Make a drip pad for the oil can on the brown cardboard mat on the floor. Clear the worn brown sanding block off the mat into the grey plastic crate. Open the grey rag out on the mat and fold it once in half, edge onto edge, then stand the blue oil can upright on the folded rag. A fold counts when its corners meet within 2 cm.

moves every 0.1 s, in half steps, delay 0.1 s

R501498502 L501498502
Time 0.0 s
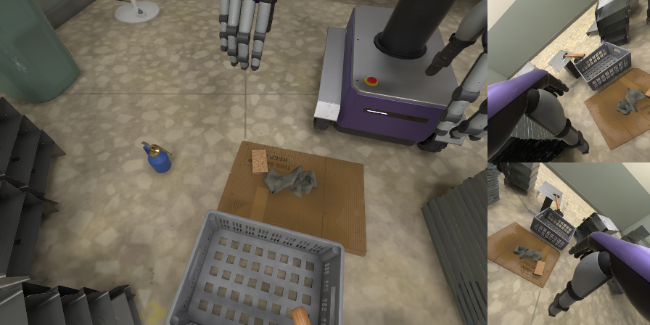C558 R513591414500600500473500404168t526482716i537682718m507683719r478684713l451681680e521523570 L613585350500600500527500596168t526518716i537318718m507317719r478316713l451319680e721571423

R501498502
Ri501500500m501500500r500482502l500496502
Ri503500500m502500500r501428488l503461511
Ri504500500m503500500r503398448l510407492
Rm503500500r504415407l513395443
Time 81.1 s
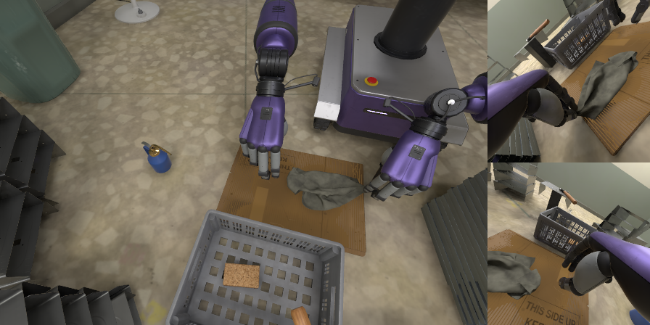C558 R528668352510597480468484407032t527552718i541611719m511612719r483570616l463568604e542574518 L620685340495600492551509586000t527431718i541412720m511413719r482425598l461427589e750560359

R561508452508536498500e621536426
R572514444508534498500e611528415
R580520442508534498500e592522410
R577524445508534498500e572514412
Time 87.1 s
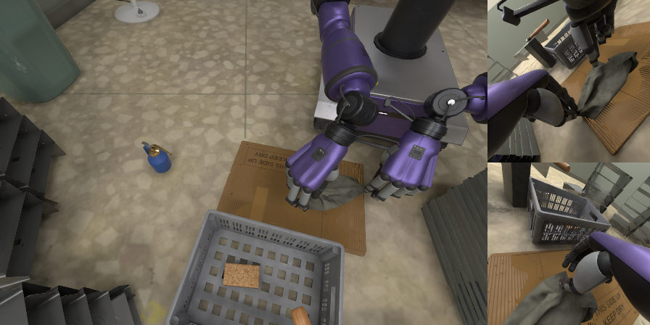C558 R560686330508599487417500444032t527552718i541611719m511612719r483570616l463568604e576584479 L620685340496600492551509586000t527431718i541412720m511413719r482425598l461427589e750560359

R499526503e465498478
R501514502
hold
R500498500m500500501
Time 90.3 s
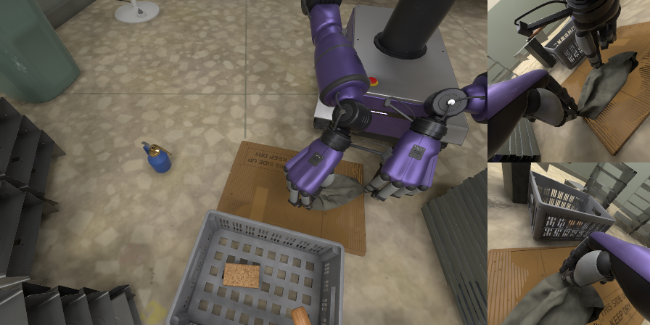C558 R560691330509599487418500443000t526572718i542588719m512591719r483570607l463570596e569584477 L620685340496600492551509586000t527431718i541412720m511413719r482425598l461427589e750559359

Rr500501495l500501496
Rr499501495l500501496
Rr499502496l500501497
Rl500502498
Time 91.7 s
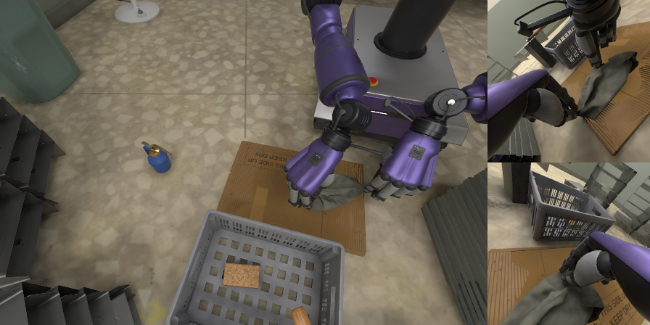C558 R560691330509599487418500443000t526572718i542588719m512591719r482576598l461573589e569584477 L620685340496600492551509586000t527431718i541412720m511413719r482425598l461427589e750559359

hold
hold
hold
hold
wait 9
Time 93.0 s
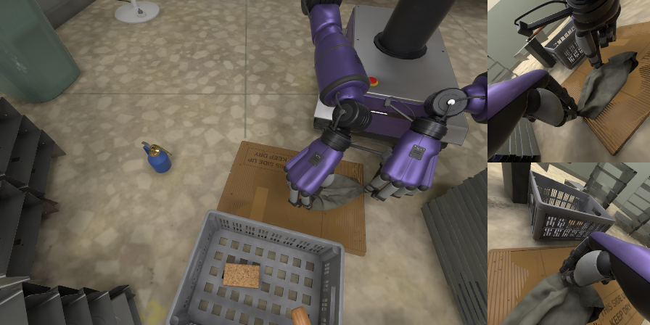C558 R560691330509599487418500443000t526572718i542588719m512591719r482576598l461573589e569584477 L620685340496600492551509586000t527432718i541412720m511413719r482425598l461427589e750559359

hold
hold
hold
hold
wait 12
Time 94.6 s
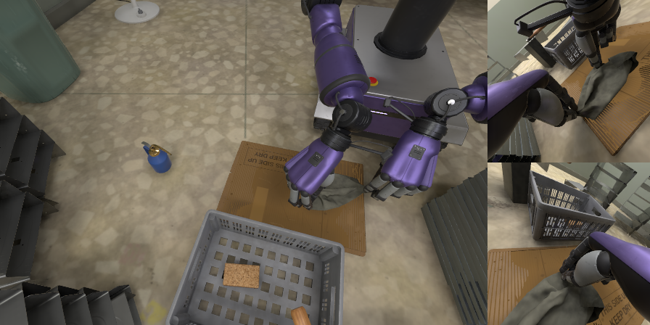C558 R560691330509599487418500443000t526572718i542588719m512591719r482576598l461573589e569584477 L620685340496600492551509586000t527432718i541412720m511413719r482425598l461427589e750559359

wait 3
R497480502500498500500e471500493 L497486499500502500500
R490460503500496500500e441498496 L492472498
R486440503501496502500e417492496 L488458495502504499500
R486436503503494501500e407488490 L486456496503506498500
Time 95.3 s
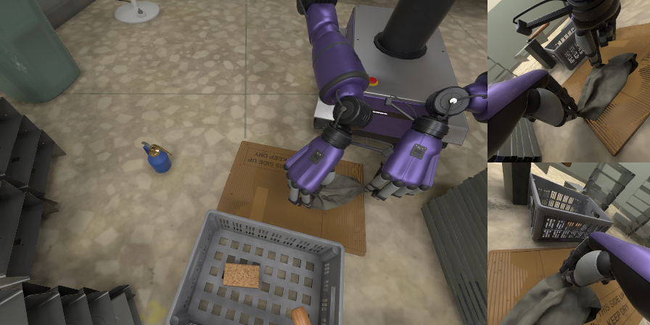C558 R559687330508599487418499443000t526572718i542588719m512591720r482576598l461573589e564584479 L620683339495600492552509585000t527432718i541412720m511413719r482425598l461427589e751559358

R485440506503492498500e426488491 L488458495502506499500
R487448505505494497500e455492493 L489464497502504499500
R492466502 L494478497
R497486499 L497492499502502499500
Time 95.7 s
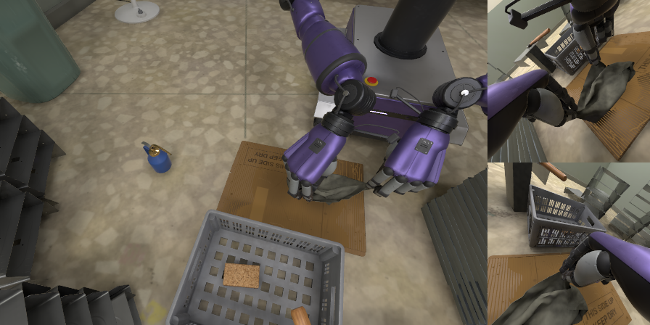C558 R556675331507599487420498440000t526573718i542588719m512591720r482576598l461573589e550582480 L617674338496600494555508583000t527432718i541412720m511413719r482425598l461427589e751555353

R499498498502498499500
Rt502522493i497491497m498488495r500500499l501500499
R500496500t501515495i498494498m499491496r500501498
Rt501514496i498495498m499492497r500501499
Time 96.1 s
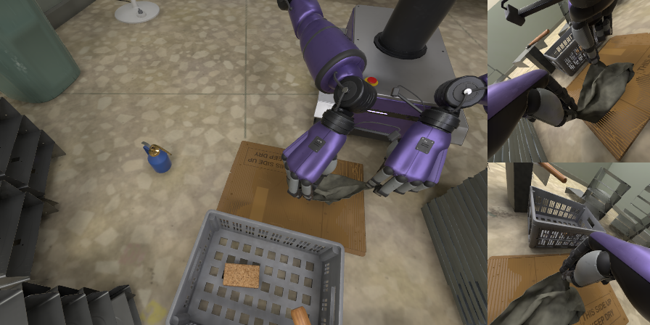C558 R556674331508599489421500439000t526573718i542588719m511591720r482575598l461573589e548582480 L617673338496600494555507583000t527432718i541412720m511413719r482425598l461427589e751554353

hold
hold
Rl501500501
hold
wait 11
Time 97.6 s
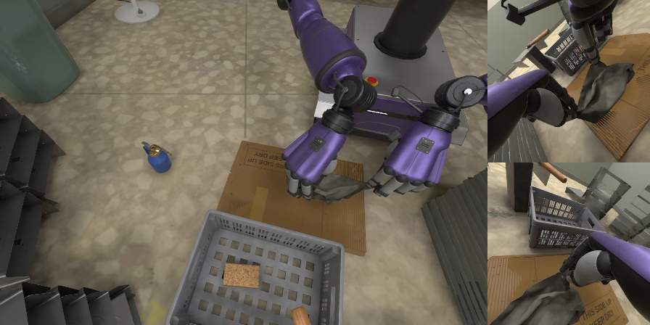C558 R556674331508599489421500439000t526572718i541589719m511591720r482576598l461573589e548582480 L617673338496600494555507583000t527432718i541412720m511413719r482425598l461427589e751554353

hold
hold
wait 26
R483480507500496500500 L486480499497502499500
R465458515501492502500 L467460498496504500500e470490487
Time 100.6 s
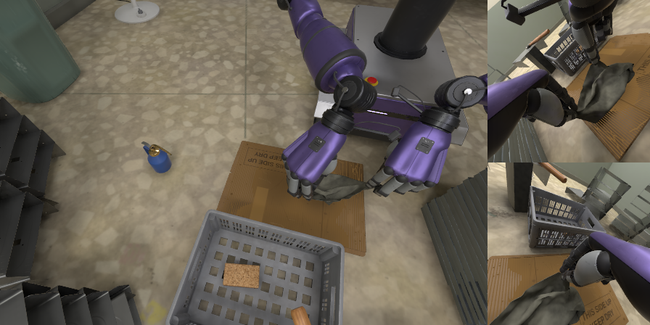C558 R556674331508599489421500439000t526572719i541589719m511591720r482576598l461573589e548582480 L617673338496600494555507583000t527432718i541412720m511413719r482425598l461427589e751554353

R449440519500488504500t501516495i498493498m499491496 L451440498495506498500e457484480
R445436521500486504500t502518494i498492497m499490495 L445436496495506498500e453482481
R440436524502484503500t502521493i498491497m499489495 L442436498495506498500e451484482
R440434524502484503500t502524491i497490496m499488494 L441432496493508499500e451482482
